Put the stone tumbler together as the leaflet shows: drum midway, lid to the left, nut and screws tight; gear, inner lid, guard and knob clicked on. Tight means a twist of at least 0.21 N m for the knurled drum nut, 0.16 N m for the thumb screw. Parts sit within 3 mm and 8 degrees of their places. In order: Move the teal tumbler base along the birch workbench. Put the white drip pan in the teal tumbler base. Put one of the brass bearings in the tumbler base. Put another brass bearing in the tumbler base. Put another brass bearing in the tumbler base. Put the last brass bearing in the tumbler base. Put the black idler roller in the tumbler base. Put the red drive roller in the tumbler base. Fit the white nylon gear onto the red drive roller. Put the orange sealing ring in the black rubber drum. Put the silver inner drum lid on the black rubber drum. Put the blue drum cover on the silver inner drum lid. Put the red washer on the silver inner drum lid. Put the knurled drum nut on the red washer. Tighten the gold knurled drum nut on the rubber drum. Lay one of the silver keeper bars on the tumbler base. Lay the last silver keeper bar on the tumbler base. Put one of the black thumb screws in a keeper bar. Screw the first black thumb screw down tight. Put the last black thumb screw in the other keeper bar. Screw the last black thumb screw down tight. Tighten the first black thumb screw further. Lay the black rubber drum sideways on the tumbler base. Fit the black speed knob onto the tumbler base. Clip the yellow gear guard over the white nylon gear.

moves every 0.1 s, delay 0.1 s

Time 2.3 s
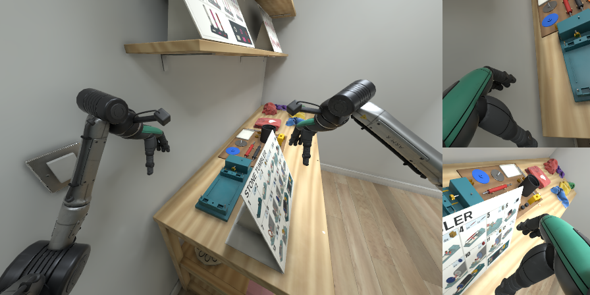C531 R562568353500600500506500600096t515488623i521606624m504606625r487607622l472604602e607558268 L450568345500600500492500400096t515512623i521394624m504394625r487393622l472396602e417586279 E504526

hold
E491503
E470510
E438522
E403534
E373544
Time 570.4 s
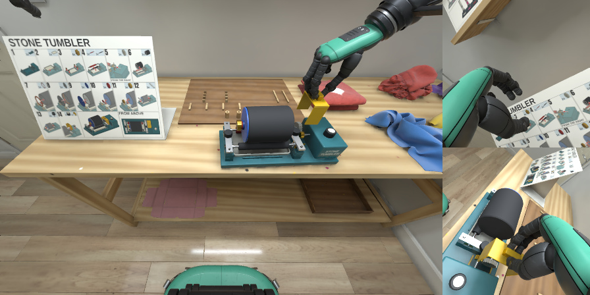C550 R561551337499600500400499500007t515534624i524556625m506557625r490543556l478542551e612524265 L416506344491587548515549414038t515480625i524427625m506427625r490460566l479461559e375516240 E500534

R500509499
hold
hold
hold
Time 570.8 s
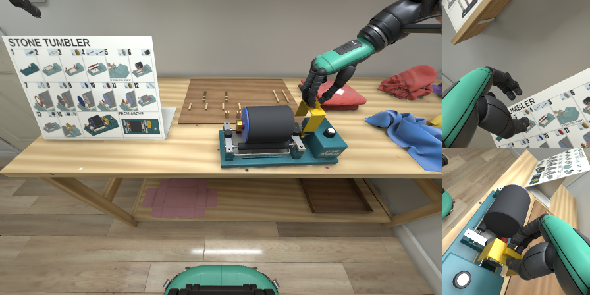C550 R561555337499600499400499498007t515534624i524556625m506557625r490543556l478542551e612526265 L416506344491587548515549414038t515480625i524427625m506427625r490460566l479461559e375516240 E500534

R499502499500499500500
R498505499500498499500
R498508499500498499500e500499500
R499510499
R500513499
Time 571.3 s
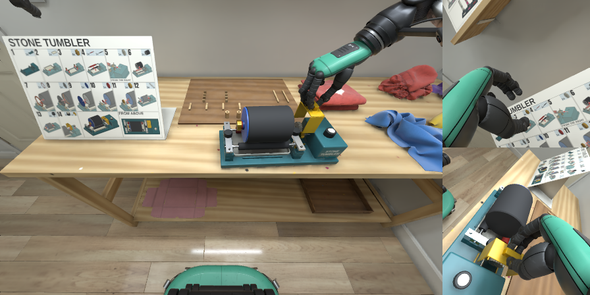C550 R561558336500600499400500496007t515534624i524556625m506557625r490543556l478542551e613526265 L416506344491587548515549414038t515480625i524427625m506427625r490460566l479461559e375516240 E500534

R500516499
R501517500
R501517500
R500516500
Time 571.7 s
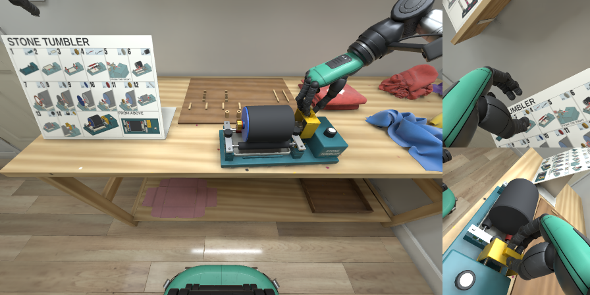C550 R561563336500600499400500496007t515534624i524556625m506557625r490543556l478542551e613528264 L416506344491587548515549414038t515480625i524427625m506427625r490460566l479461559e375516240 E500534

R500514500501500500500
R500511499
R500508499
R500507500
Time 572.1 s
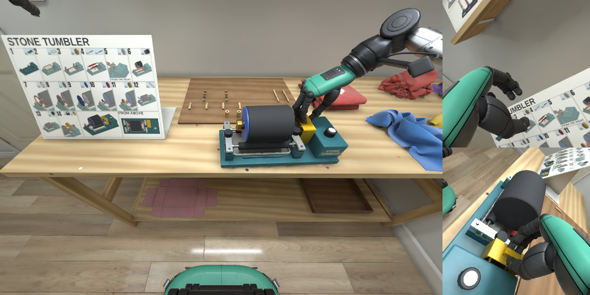C550 R561569336500600499400500496007t515534624i524556625m506557625r490543556l478542551e614530264 L416506344491587548515549414038t515480625i524427625m506427625r490460566l479461559e375516240 E500534

R500506500
R500506500
R500506500
hold
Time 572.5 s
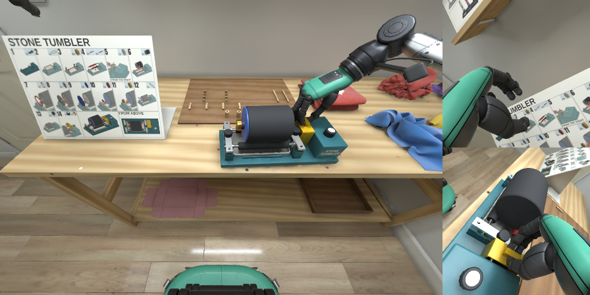C550 R561571337500600500400500496007t515534624i524556625m506556625r490543556l478542551e614530264 L416506344491587548515549414038t515480625i524427625m506427625r490460566l479461559e375516241 E500534

hold
R499504501
R499502501
R500500500
R500498500
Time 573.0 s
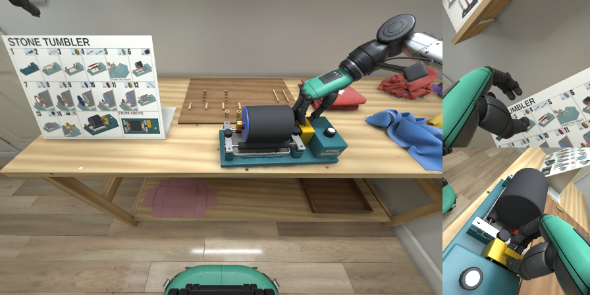C550 R561570336501600500400501496007t515534624i524556625m506556625r490543556l478542551e614530264 L416506344491587548515549414038t515480625i524427625m506427625r490460566l479461559e375516241 E500534

hold
R499498500
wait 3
R499500500t500507498i499497499m500497499
R499501500t500501500i500501500m500500501
Rt500499500m500501500
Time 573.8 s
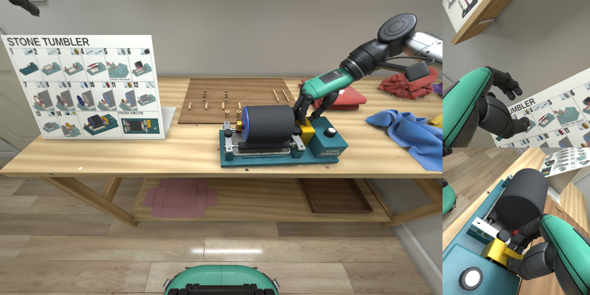C550 R561570336500600499400500496008t515533624i523556625m506556625r490543556l478542551e614530263 L416506344491587548515549414038t515480625i524427625m506427625r490460566l479461559e375516240 E500534

Rt500499500i500502500m500502500
Rt500498499i500502500m500503499
Rt500498500i500503500m500503500
R501497500t500495500i500506500m500507500r500498503l500499503
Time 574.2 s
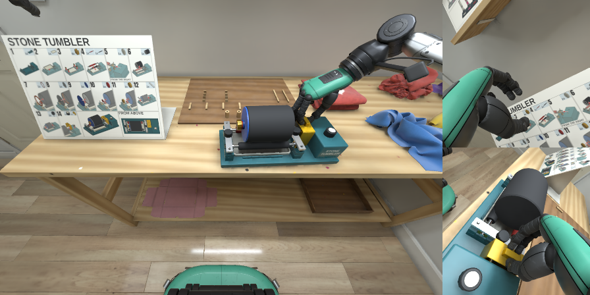C550 R561570336500600500400500496014t515530624i523559625m506559625r490543556l478542551e614530264 L416506344491587548515549414038t515480625i524427625m506427625r490460566l479461559e375516240 E500534

R501491500t500495500i500506500r500497504e499494501
R500479500t500497500r500498506l501498506e499490500
R500470500500502501500t500501500l500499503
R502468500502507502500
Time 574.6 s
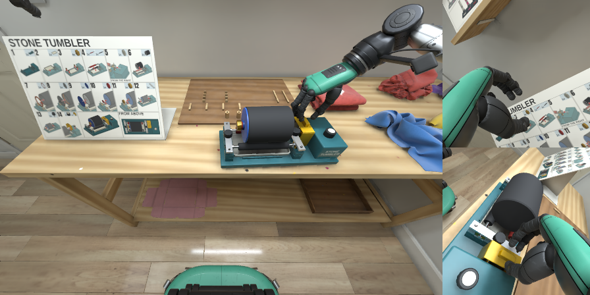C550 R561565337500600500400500496024t515526624i523564625m506565625r490540561l478540556e613529264 L416506344491587548515549414038t515480625i524427625m506427625r490460566l479461559e375516240 E500534

R505471501503512503500r500500502l500500502
R507475501504516503500r500500502
R508477501504518504500r500500502
R508477501505518504500r500500502l501500501
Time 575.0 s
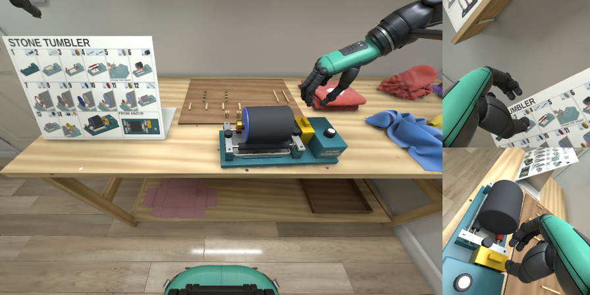C550 R563554337497600504401496514022t515528624i523565625m506565625r490540564l478540558e616526260 L416506344491587548515549414038t515480625i524427625m506427625r490460566l479461559e375516240 E500534

R507478501505518504500l501500501
R507478501505518504500
R507478501505518505500l500499501
R507478501505518505500
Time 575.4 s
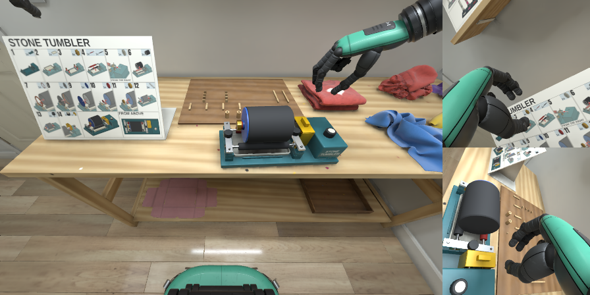C550 R566544338493599513409488541022t515528624i523565625m506565625r490540566l479539559e621526251 L416506344491587548515549414038t515480625i524427625m506427625r490460566l479461559e375516240 E500534

R507478501505518504500
R507477501505517504500
R507478501505517504500
R507478501505518504500
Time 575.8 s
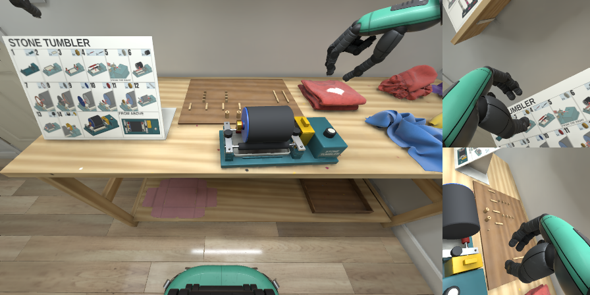C550 R569535339491597522423479560022t515528624i523565625m506565625r490540566l478539559e623525245 L416506344491587548515549414038t515480625i524427625m506427625r490460566l479461559e375516240 E500534

R506479501505518504500
R505482501504514504500
R503487500503510503500
R502493500501506501500
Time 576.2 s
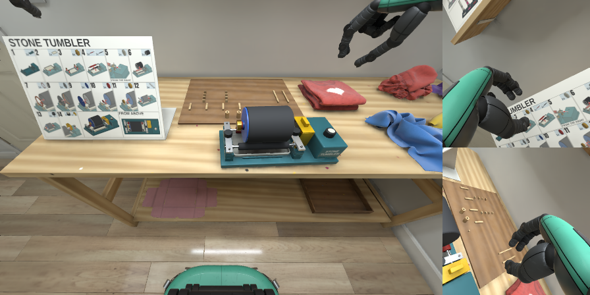C550 R571528340492595529437472573022t515528624i523565625m506565625r490540566l478539559e624525242 L416506344491587548515549414038t515480625i524427625m506427625r490460566l479461559e375516241 E500534

hold
hold
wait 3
R500501500
hold
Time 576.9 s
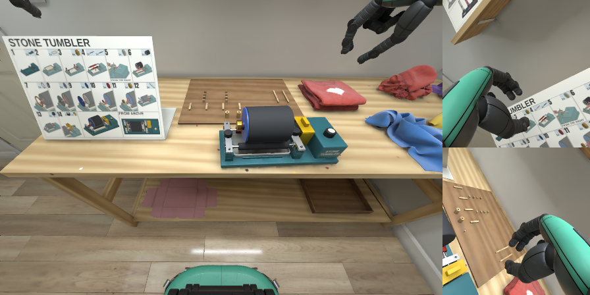C550 R571527340492595530440472575022t515528624i523565625m506565625r490540566l478539559e624525241 L416506344491587548515549414038t515480625i524427625m506427625r490460566l479461559e375516240 E500534

hold
hold
hold
hold
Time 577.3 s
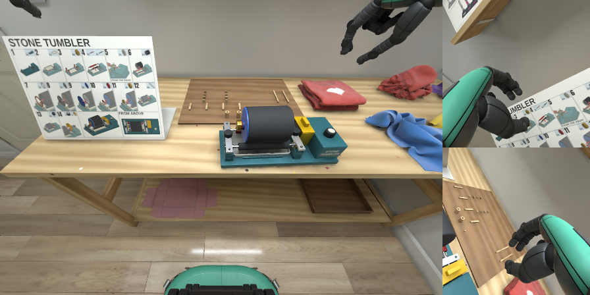C550 R571527340492595530440472575022t515528624i523565625m506565625r490540566l478539559e624525241 L416506344491587548515549414038t515480625i524427625m506427625r490460566l479461559e375516240 E500534

hold
hold
hold
hold
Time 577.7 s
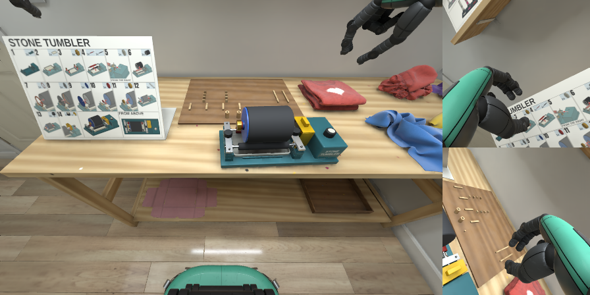C550 R571527340492595530440472575022t515528624i523565625m506565625r490540566l478539559e624525241 L416506344491587548515549414038t515480625i524427625m506427625r490460566l479461559e375516240 E500534

hold
hold
hold
hold
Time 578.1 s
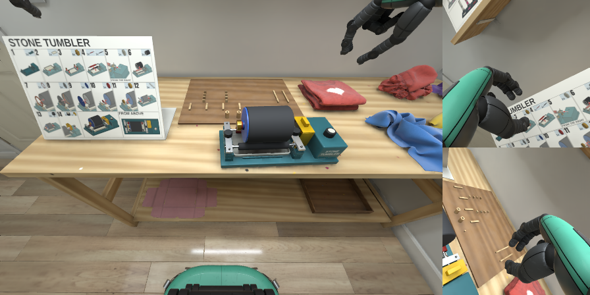C550 R571527340492595530440472575022t515528624i523565625m506565625r490540566l478539559e624525241 L416506344491587548515549414038t515480625i524427625m506427625r490460566l479461559e375516240 E500534

done
